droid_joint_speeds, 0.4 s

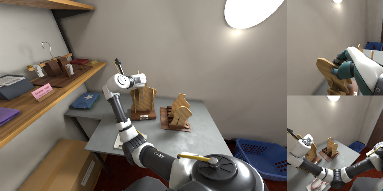R joints 43 -9 92 -70 -89 104, 569 -337 398, 74 -42 -53, -41 -90 15, 1, tips 15 38 124, 21 54 126, 4 53 125, -13 51 121, -27 51 109. Torso joints 361. Base. Head -33 36. Camera 80 -50 696, 66 -44 -61, -54 -84 1

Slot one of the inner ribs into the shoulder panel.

[-0.10, 0.00, -0.01, -0.01, 0.05, 0.10, 1.00, 0.000, 0.000, 0.000, 0.000, 0.000, 0.000, 0.000, 0.000, 0.000, 0.000, 0.000, 0.000, 0.000, 0.000, 0.000, 0.000, 0.000, 0.000, 0.000, 0.00, 0.00]
